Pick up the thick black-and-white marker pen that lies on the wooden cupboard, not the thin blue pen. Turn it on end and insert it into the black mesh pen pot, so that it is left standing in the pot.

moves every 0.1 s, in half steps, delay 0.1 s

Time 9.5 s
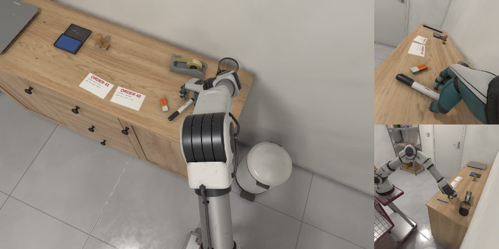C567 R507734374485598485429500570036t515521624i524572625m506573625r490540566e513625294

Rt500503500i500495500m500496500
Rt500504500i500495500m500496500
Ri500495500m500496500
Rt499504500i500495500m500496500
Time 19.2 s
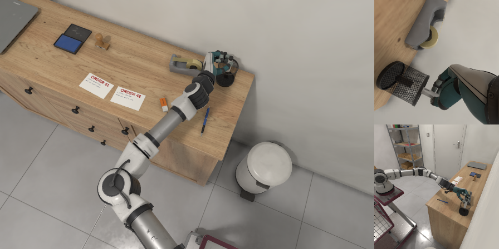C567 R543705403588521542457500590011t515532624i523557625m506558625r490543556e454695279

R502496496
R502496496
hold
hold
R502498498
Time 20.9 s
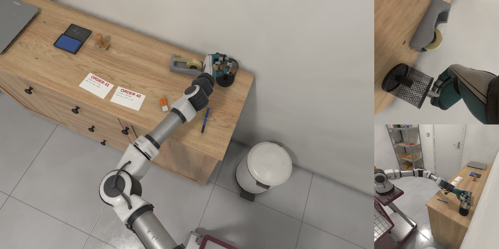C567 R543708402588521542457500590011t514532624i523557625m506558625r490543556e455698279

R502496498
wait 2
R500496496
hold
R500496498
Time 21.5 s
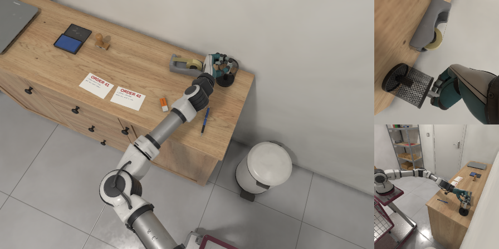C567 R543708402588521542457500590011t514532624i523557625m506558625r490543556e455698279

Rt502513496m499494498
Rt501506499i500497499m500498499
Rt500499500i500501500m500501500
Rt500497500i500503500m500503500
Rt500496500i500505500m500505500
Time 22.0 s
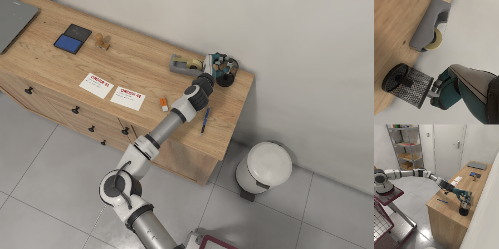C567 R543708402588521542457500590014t514530625i523558625m506559625r490543556e455698279

Rt500487500i500516500m500515500r500499504
Rt500484500i500518500m500519500r500499505
Rt501488500i500515500r500499505
Rr500499505
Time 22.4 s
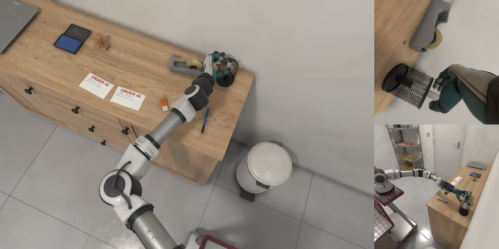C567 R543708402588521542457500590044t514516625i523575625m506577625r490542560e455698279

Rr500499505
hold
hold
hold
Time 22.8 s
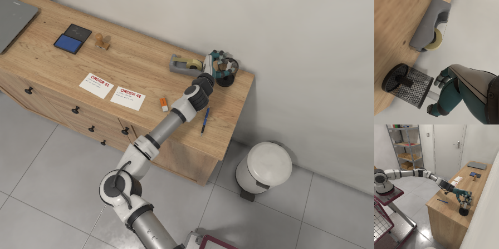C567 R543708402588521542457500590052t515513625i524580625m506580625r490540566e455698279

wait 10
R502492496
R502488496
R502480496
R502472498
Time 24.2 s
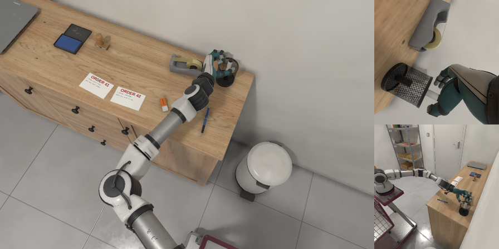C567 R543707402588521542457500590052t515513625i524580625m506580625r490540566e454697279

R500464498
R500460496
R498456492
R495454488
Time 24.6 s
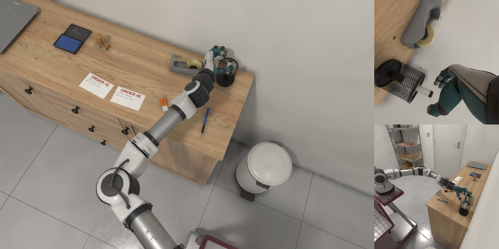C567 R543699402588521543457500590052t515513625i524580625m506580625r490540566e453692279

R491452488e488452495
R489450487e486448493
R485450485e485450489
R481452483e483454485
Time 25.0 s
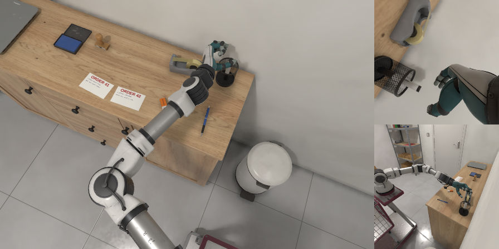C567 R541690400588521543457500590052t515513625i524580625m506580625r490540566e450682277

R477456479e481458481
R479460475e481464477
R477464473e479468475
R475466473e479470473
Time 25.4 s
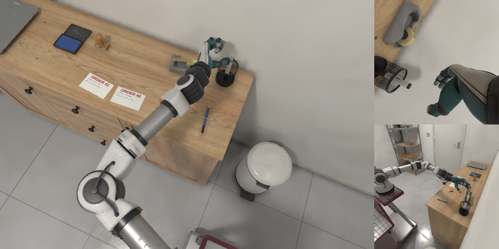C567 R536682395588521543456500590052t515513625i524580625m506580625r490540566e446674273

R475472473
R475474475
R477480479
R481484481
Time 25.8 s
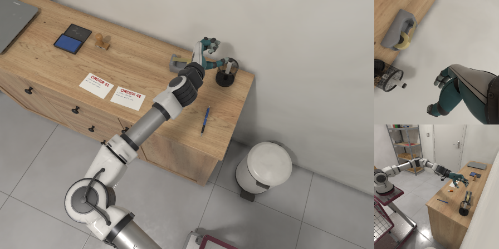C567 R530678391588521543456500590052t515513625i524580625m506580625r490540566e442670267

R485490483
R491492486
R498494492
hold
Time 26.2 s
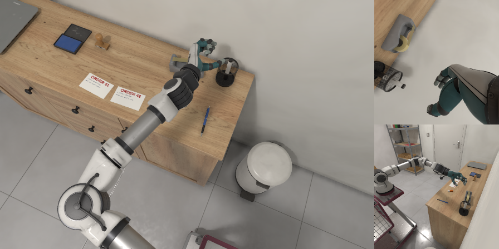C567 R528677389588521543457500590052t515513625i524580625m506580625r490540566e440668265

R500496496
hold
hold
hold
hold
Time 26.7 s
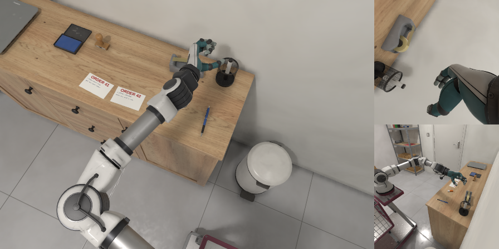C567 R528677388588521543457500590052t515513625i524580625m506580625r490540566e440668264

hold
hold
hold
hold
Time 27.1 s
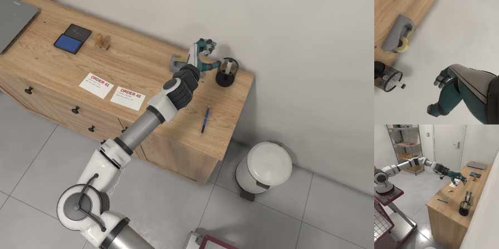C567 R528677388588521542457500590052t515513625i524580625m506580625r490540566e440668264

hold
hold
hold
hold
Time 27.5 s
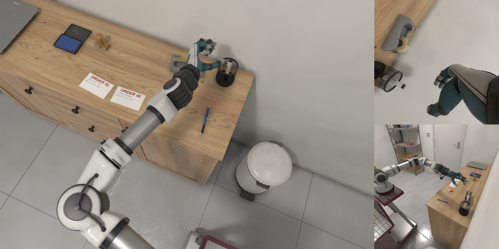C567 R528677388588521542457500590052t515513625i524580625m506580625r490540566e440668264

done
